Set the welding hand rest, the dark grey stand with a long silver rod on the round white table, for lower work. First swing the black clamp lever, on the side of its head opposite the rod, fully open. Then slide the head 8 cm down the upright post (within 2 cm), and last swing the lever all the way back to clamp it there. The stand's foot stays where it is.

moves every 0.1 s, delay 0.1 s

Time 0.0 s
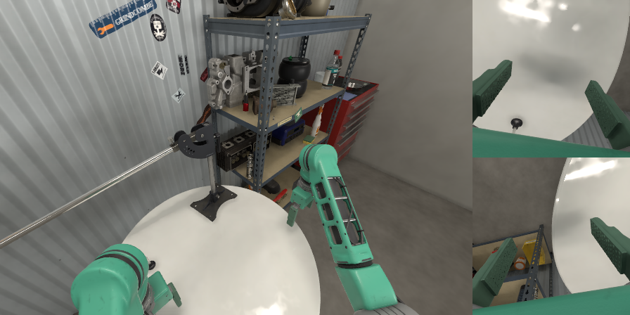C538 R557644352500600499426499433104e571617266 L453645278501600500425501433104e478617194

hold
B500496501
B499486504
B498473508
B498459512
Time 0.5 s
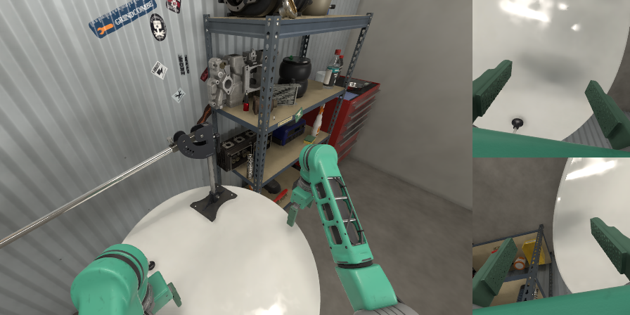C538 R557645352500600499426499433104e572617266 L453645278500600500425501433104e478617194

B498448514
B498440517
B497436518
B497435519
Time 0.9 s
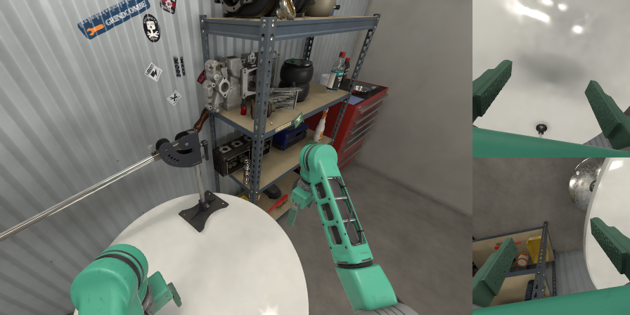C538 R557644352500600499426499433104e569617264 L453645278501600500425501433104e475617192

B497436518
B497442517
B498449515
B498460511
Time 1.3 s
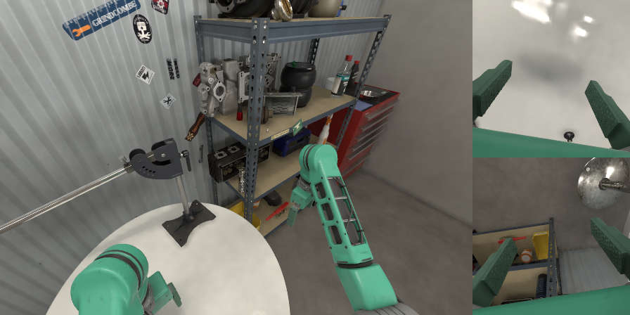C538 R557644352500600499426499433104e570617264 L453645278501600501425501433104e475617193

B499473507
B499487504
hold
hold
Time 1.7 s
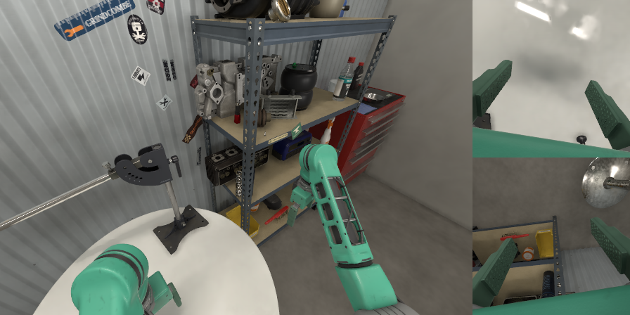C538 R557644353500600499426499433104e571617266 L453645278501600500425501433104e477617194

hold
hold
hold
hold
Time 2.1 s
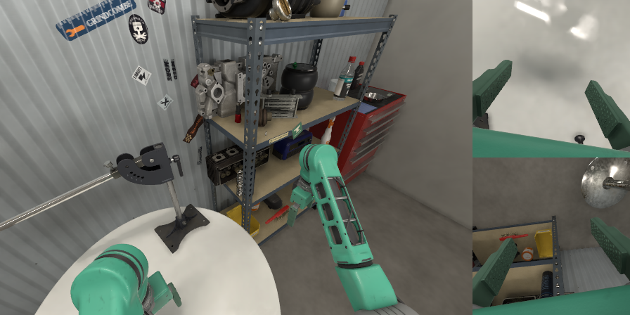C538 R557644352500600499426499433104e571617266 L453645278501600500425501433104e478617194

R497497501503495495490 L499499501500503501490
R494494503507489490482e493498492 L499497504501507503483
R490492504510485487500 L499495507501512505500
R490492505510485487474 L499493508501515507477
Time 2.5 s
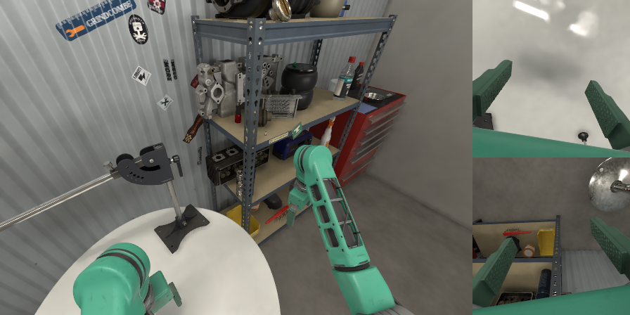C538 R555643353508600505433509427104e570618265 L453644279498600501422499438104e478617194

R490492505511486488500 L499493508501516507500
R490491506511486488468 L499492509502516507478
R490490505512486488500 L499493509502516507500
R490490506512486488476 L500493508501516508490
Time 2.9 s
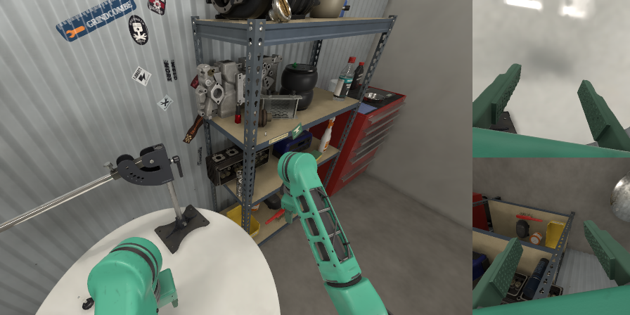C538 R552640355521595522451530418080e567620261 L453642282490599504411493456075e479617196

R489489507513486489500 L499493509501517508500
R489489507513486490486 L499493509501516508492
R489489506514486490500 L499494510501516508500
R489489506513487490500 L500494509501515508500
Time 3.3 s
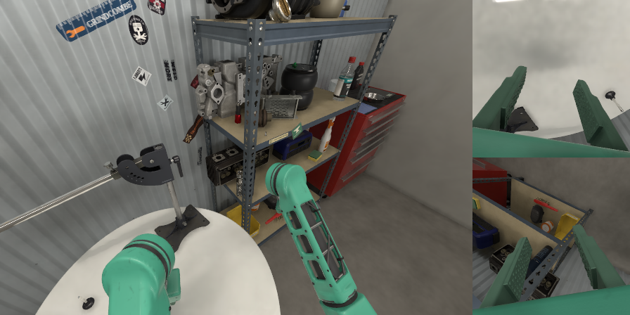C538 R547636357528586542472549418053e566624255 L452639286481598508404483476062e481617196

R492493504509491494500 L500496506500510505500
hold
Re505483491 Le501493496
Re506473489 Le500494495
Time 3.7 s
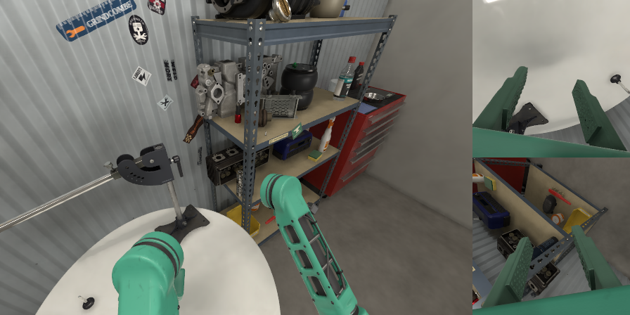C538 R545634359529579554484559421053e567627250 L452638288476597511403478487062e482617197

hold
R500501499500500500500
hold
R498498501502498499492 L500499502500503501494
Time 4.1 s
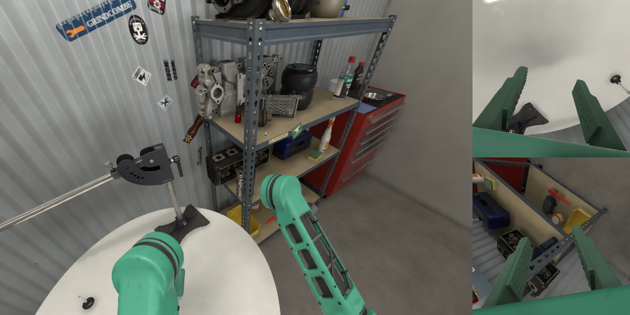C538 R545634359529579554484559421053e568620248 L452638288476597511403478487062e482616196

R493493503507493496500 L499497504500508504500
R488489505511489493500 L499495508501513507500
R484487506514486491500 L499494510501515508504
R484487506515486491500 L500495510500516509500
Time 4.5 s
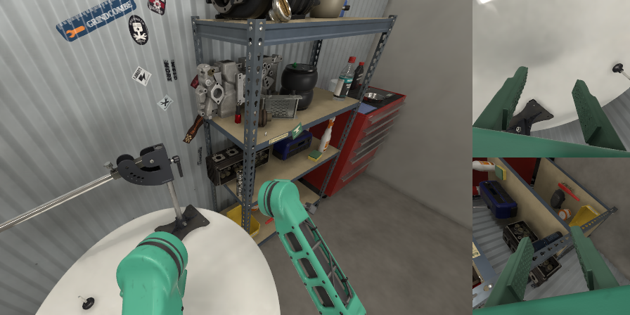C538 R542631360528572564496567426047e569622245 L452637290472595514404472498059e483616196

R483487506515486492500 L500494510500516509500
R483486506515486493500 L501494510500516509500
R482485506515485493500 L500493510500515509500
R482485505515485493500e507506490 L500494510500515509500e504499496
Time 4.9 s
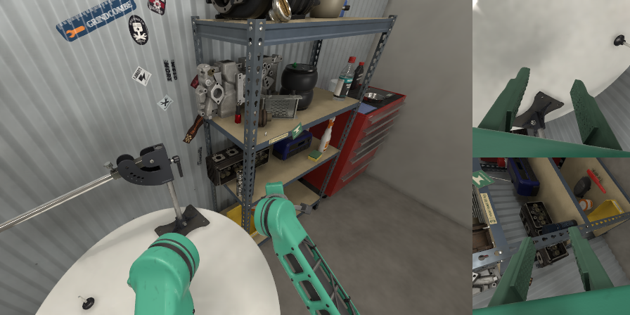C538 R535625363520552583519581444045e572626238 L452634294464591522411460520056e485617195

R481485505515485494500 L500494509500515509500
R480485505516485494500 L500494509500515510500
R480485504516485495500 L501494509499515510500
R479484503516485495500 L501494510499515510500
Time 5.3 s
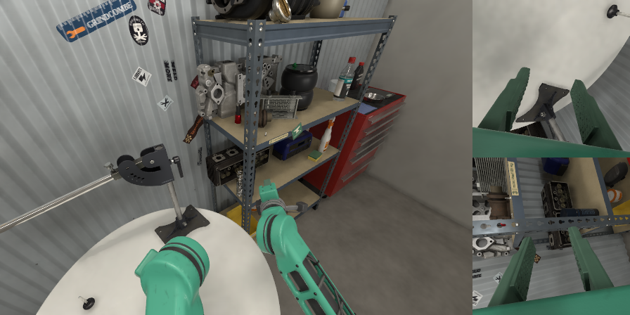C538 R528621364508536593533587464045e575629234 L452633297458586528421450535056e486617194

R478483503515484495500 L501494511499515510500
R478484503515484495500 L500495511499515510500
R478484503515484496500 L500495511499515510500
R478484502515484497500 L500495511499514511500
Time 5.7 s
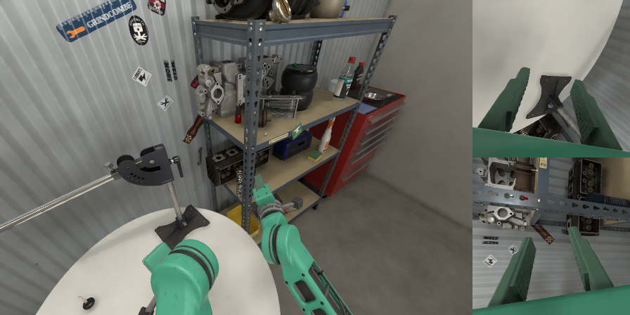C538 R520614366490517598543589489045e578631230 L452630301454581535436442551056e487618193

R477484501515484496500 L501494511499514511500
R477483500515484496500 L502494510498514511500
R476485499515483496500 L501494511498514511500
R478485499514484496500 L501496511498513511500
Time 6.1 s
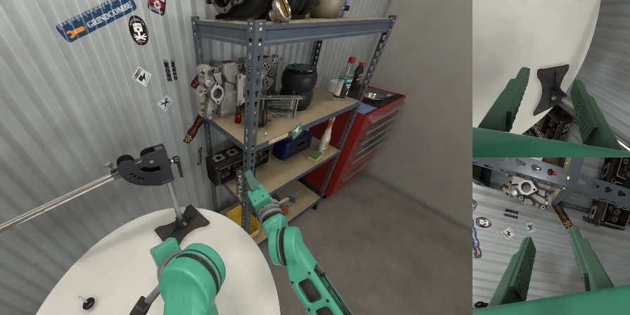C538 R511608366470499595547587516045e579632228 L452628305450575543456435562056e488620192

R481488499512486496500 L501497510499512510500
R484487499512487497500 L501497508499511509500
R485489498511488497500 L501497507499510508500
R486491497509488497500e498454504 L501497507499508508500e501503499
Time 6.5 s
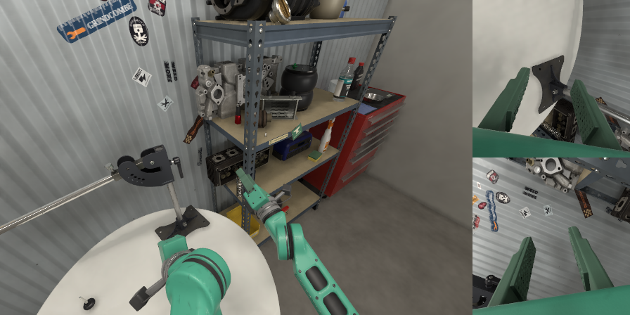C538 R504605366454486588547580538045e579626228 L453628309448569549475432569056e489622191

R484495496508487496500 L501500507499507507500
R480491496508486495500e495501510 L500497507499508508500
R479485497510485494500e493500514 L500493509499510509500
R481490498511485494500e493507517 L501497511498512511500e500504499
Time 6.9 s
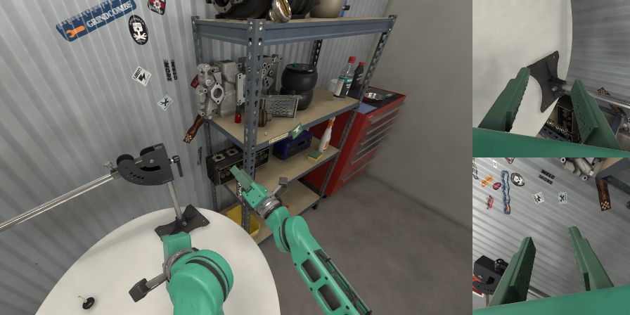C538 R498599365440479578544573553045e577613230 L453625312446565554490431572056e489621190

R480489497512484493500e492510521 L501497512497512512500e500501499
R480489497512483492500 L501495513497512513500
R480491496512483491500 L501496512497512513500
R481491496512484491500 L502497512498512513500
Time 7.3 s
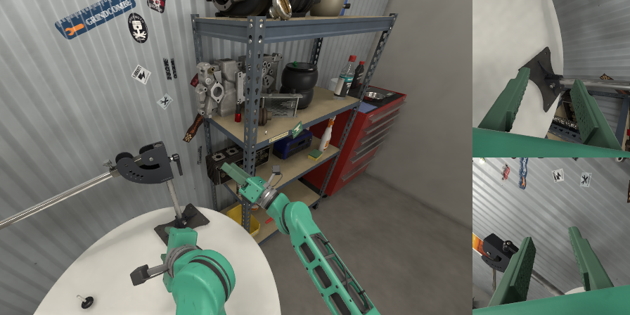C538 R490594364421475557535557574045e574614240 L453622317445557561515435575056e490620190

R481492495512484490500 L502498511498512513500
R481493495511484490500 L502498512498512514500
R483494495511485489500 L501497512497512514500
R484494495511485488500 L502498512497512514500
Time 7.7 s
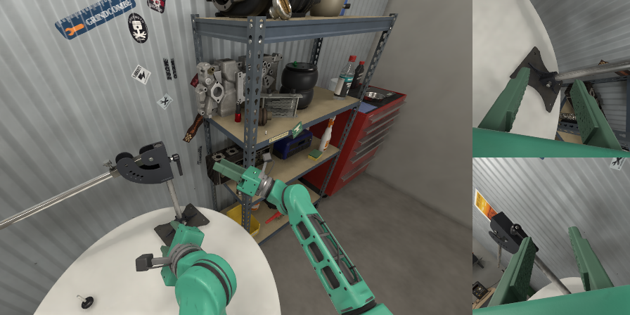C538 R483591362410478538526542587045e571612248 L454621321446550567536441573056e490621189

R484495495511485487500 L501498512497511513500
R485495495510486487500 L501498513498511514500
R486496495510486487500 L501497513498510514500
R487498495510486486500 L501499513497510514500
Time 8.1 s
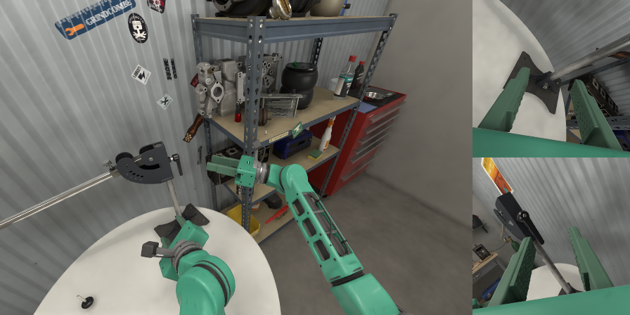C538 R477589360402490517514526596045e568608259 L454620326448543573556453568056e489622189

R487498496510486486500 L501499513497510514500
R487497496510487485500 L500499514497511514500
R487498496509487485500 L501499514498510514500
R488498495509488484500 L500500513497510515500
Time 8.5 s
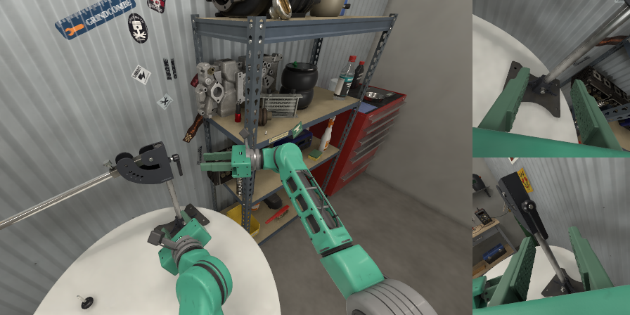C538 R472588359400507499500511599045e565602270 L455620331451537579572468561056e489622190

R488499496509488484500 L500501514497510515500
R489498496509488484500 L499500514497510515500
R490500497508488484500 L499501514498509515500
R491500497507488483500 L500502513498509514500
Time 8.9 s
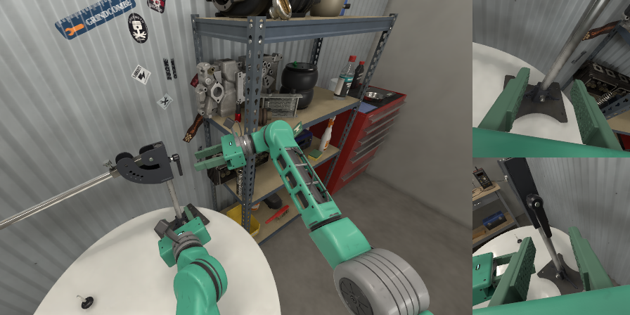C538 R468588357405528485485501599045e560593279 L455620336454531583584486552056e488622191

R491500496506488482500 L501501512498508512500
R492500497505489482500 L500501509498506509500
R493500497504491485500 L500500505499503506500
R495500498503493488500
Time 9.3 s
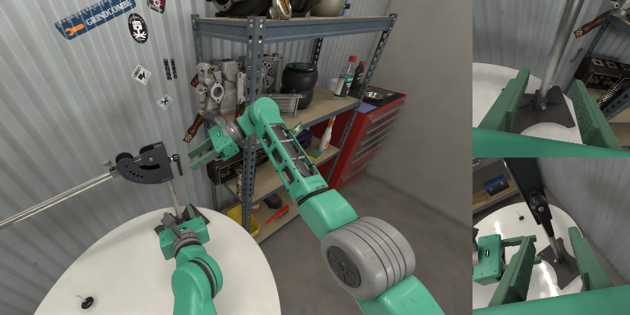C538 R464588356419552473468499595045e552577288 L455621341458526587590501543056e488621192

R498500499501496493500
hold
hold
R500500499
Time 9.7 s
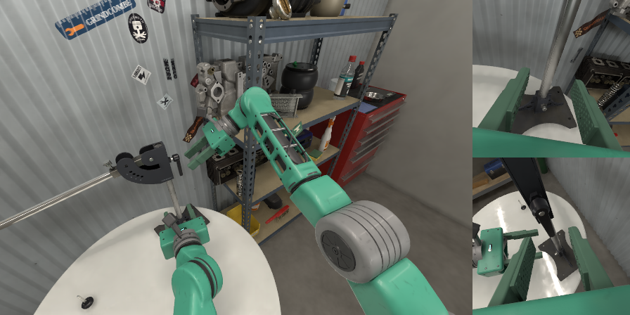C538 R464588355423557471465500594045e550573290 L455621341458526587590501543056e487621192

hold
R499500500500500500495 L499500500500500500494
R494505498e497508500 L496504508e500499500
R486514494500499500489 L489510521500500500488
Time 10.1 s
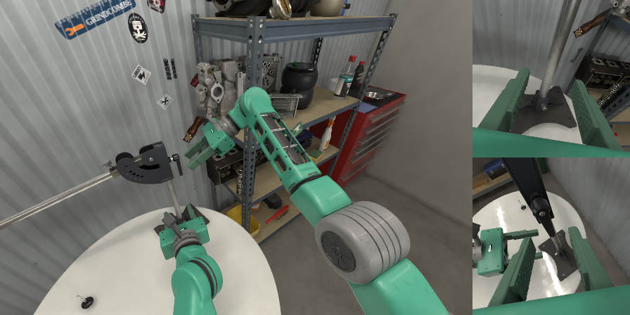C538 R463588355423557471465500594045e550573290 L455621341458526587590501543056e487621192

R480519491 L484514531
R479516491500500501485 L483512534500500500482
R483512493 L487509528
R489510495 L490506521
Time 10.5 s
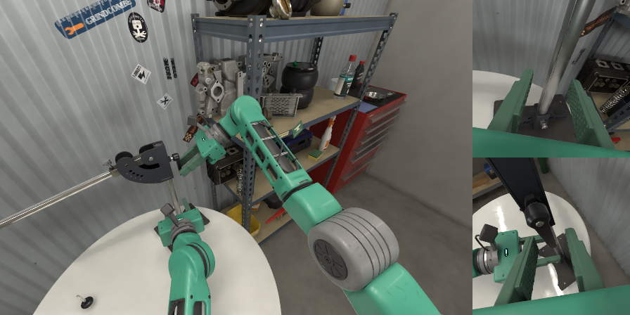C538 R456593352423557471464500593032e547577289 L449625352458526587590501543043e485617201

R494506497 L494503512
Re497509502
Re498509502 Le500498501
R500500500500500500470 L501502499500500499462
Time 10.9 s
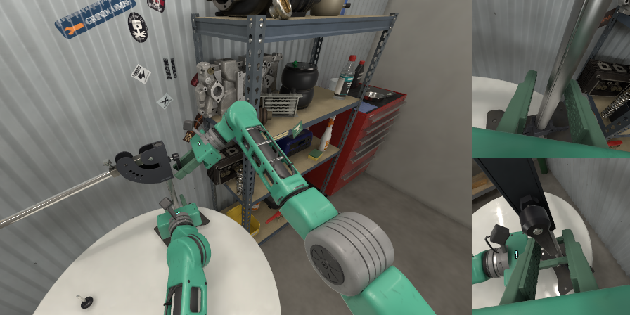C538 R454595351423557471464500593030e546579288 L447625356458525587590501543038e484613207

L500501500
hold
hold
hold
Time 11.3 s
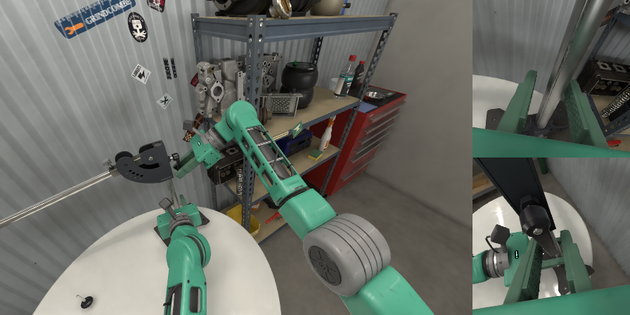C538 R454595351423557471464500593021e546581289 L447626356458526587590501543038e484612207

hold
hold
hold
hold
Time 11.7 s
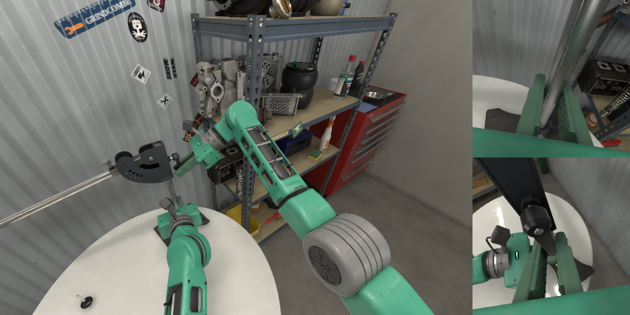C538 R454595351423557471464500593013e546581289 L447626356458526587590501543018e484612207

hold
hold
hold
R498499504507500504500 Le500495499
R496499508514500508500
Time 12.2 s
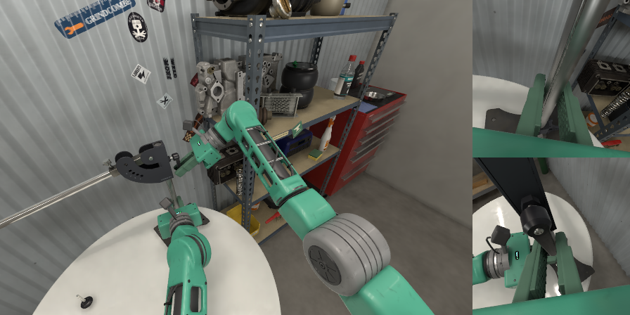C538 R454595351423557471464500593013e546581289 L447626356458526587590501543018e484612207

R494498511519501511500
R493497512521501512500 L499500499500500500500
R493496512521501512500
R493495512521501513500
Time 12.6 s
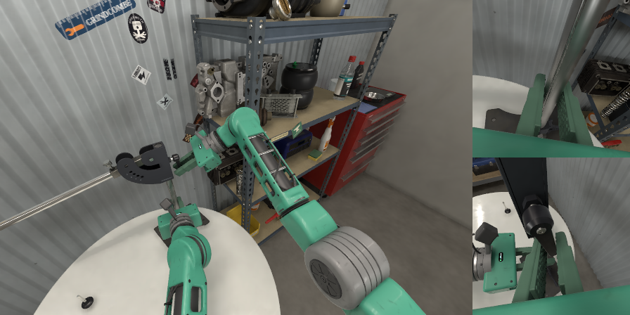C538 R452595354417552481465476591014e547587286 L447627357458526587590501543018e484612207

R494493511521501513500
R494493511521501513500
R494492511520501512500
R495492510520501512500
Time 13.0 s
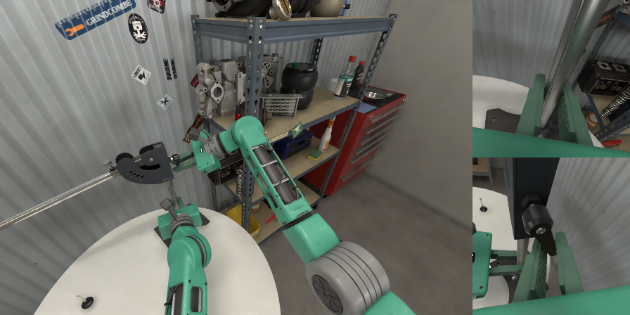C538 R450593358409540494472447580013e549597283 L447627357458526587590501543018e484612207

R495491509520501512500
R496490508519501512500
R496489507519501512500
R496489507519500512500
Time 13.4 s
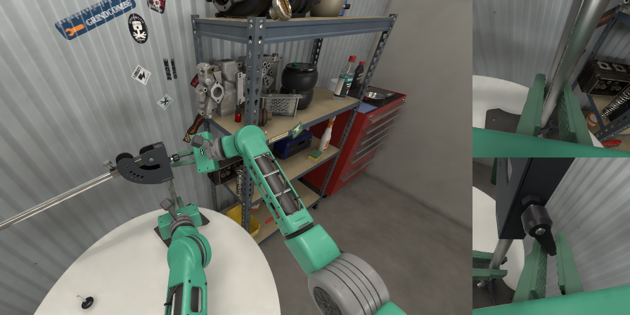C538 R448590361404528502480428566013e551602281 L447627356458526587590501543018e484612207

R497488506519500512500
R497488505518500512500
R498488504518501512500
R499488504518500512500
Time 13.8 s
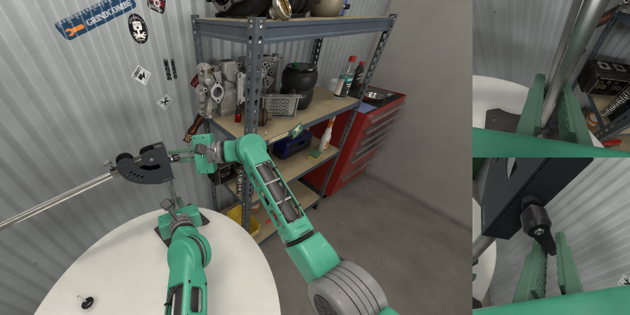C538 R447586363401513507492412546013e551606279 L447627356458526587590501543018e484612207

R499488503517500512500
R499488502517500512500
R499488501517500512500
R499487501517500512500
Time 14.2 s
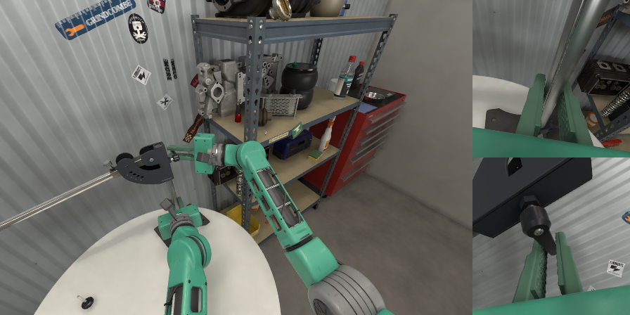C538 R446582364400496508506403524013e552610278 L447627356458526587590501543018e484612207

R500487500518500512500
R500487499518500512500
R501488499518500512500
R501488498517500512500
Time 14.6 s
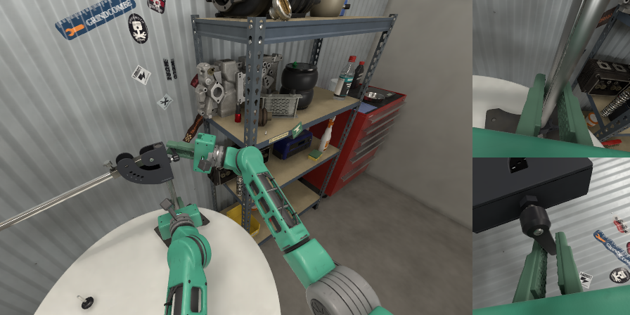C538 R446577364403477505523403497013e551612279 L447627356458526587590501543018e484612207

R502488498517500511500
R502489497517500511500
R502492498511500508500
hold
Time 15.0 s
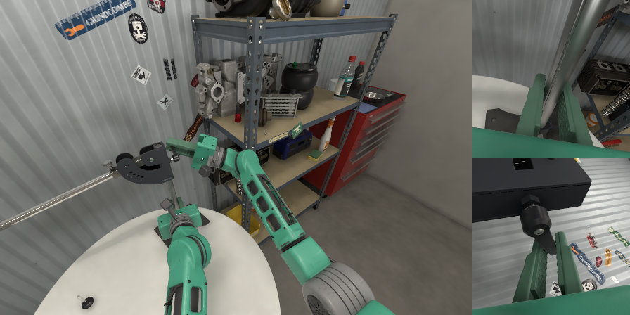C538 R447574363406465499534409478013e550613281 L447627356458526587590501543018e484612207

R501496500502500502500
R500496500
hold
R500502499
R500512499
R500526499
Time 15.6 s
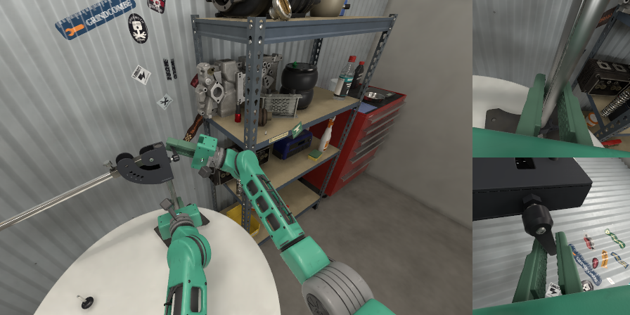C538 R447574363406465499535409478013e550613281 L447627356458526587590501543018e484612207

R501540499
R501542499
R501537499
R501524499
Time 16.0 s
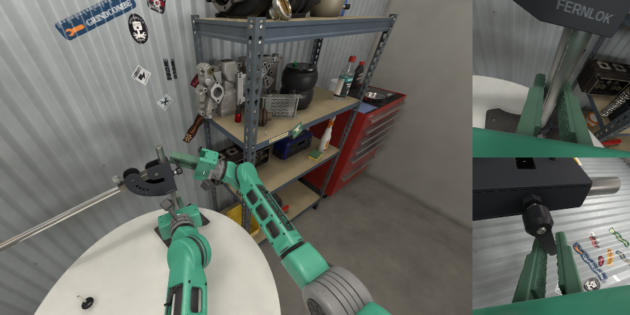C538 R447589363407464499535409477014e551616280 L447627356458526587590501543018e484612207

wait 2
R501499499
hold
R501499499500499500500
R500503501494499497500
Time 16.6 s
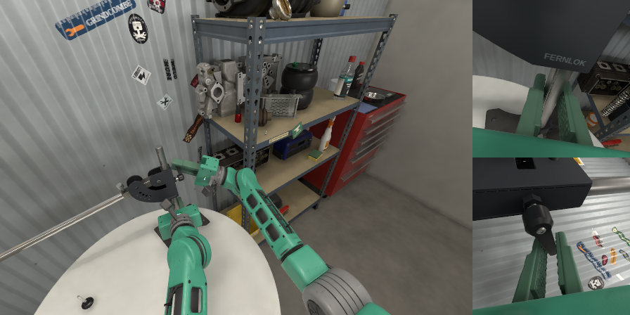C538 R447592363406465499535409477013e551617280 L447627356458526587590501543018e484612207

R499507502488499493500
R499511503483500490500
R499513502481500489500
R500513502480500489500
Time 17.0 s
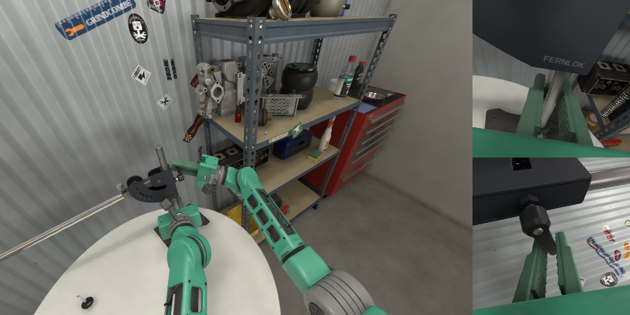C538 R446594363404472502527404489013e552617279 L447627356458526587590501543018e484612207

R500513501480500489500
R501513500480500489500
R501513499480500489500
R502513499480500489500
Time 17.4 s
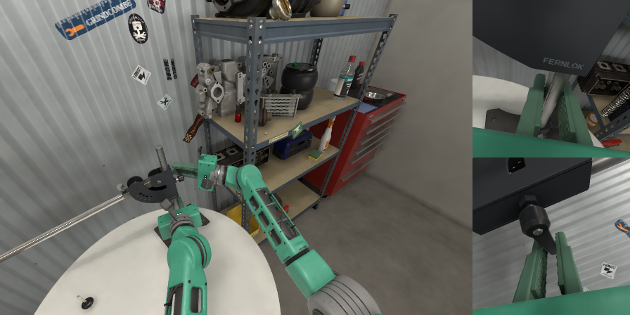C538 R446600364401490508511402516013e553617276 L447627356458526587590501543018e484612207

R502513498480500489500
R502513497480500488500
R503512496480500488500
R503511495480500489500
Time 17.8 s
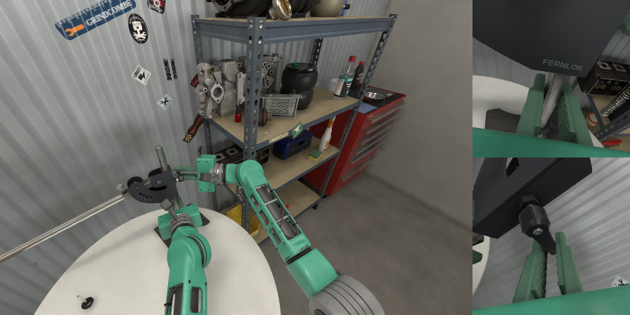C538 R447604364401508508496408540013e553614276 L447627356458526587590501543018e484612207

R504511494480500489500
R504511493480500489500
R504511492480500489500
R504511491480500489500
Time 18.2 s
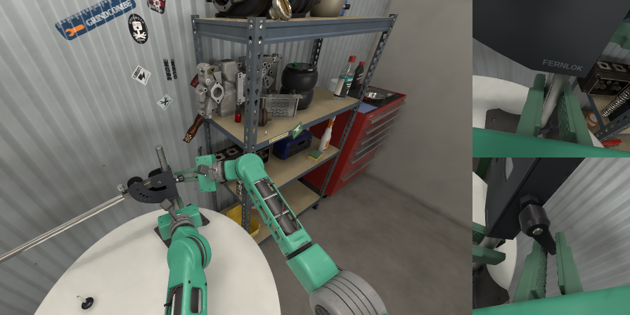C538 R447608362403522505485420559013e553612277 L447627356458526587590501543018e484612207

R504511491480500488500 L498500500
R505511490480500488500 L498500500500499500500
R505511490480500488500
R505511490480500488500 L498500501
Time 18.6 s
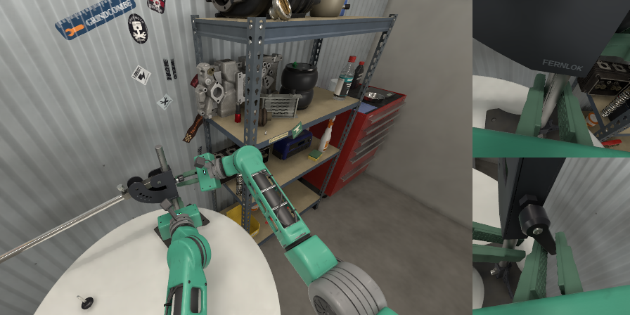C538 R449612359407537497474441576013e551607279 L447627356458526587590501543018e484612207

R506511489480500488500 L497500501
R506511489480501488500
R506511488480501487500 L497500501500498500500
R506512487479500487500 L496500502
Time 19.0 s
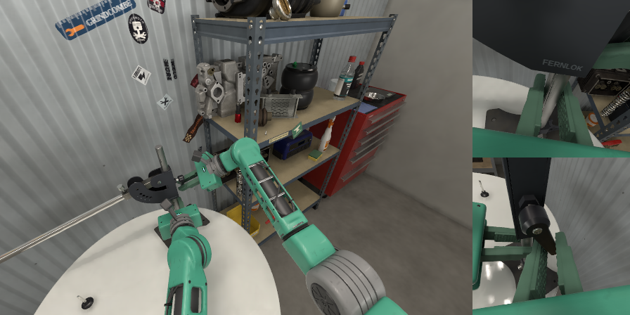C538 R451615356414549486467468589013e549599283 L447627356458526587590501543018e484612207

R507512487479500487500 L496501502
R507511486479500487500
R508510486479500487500
R507509488482500488500
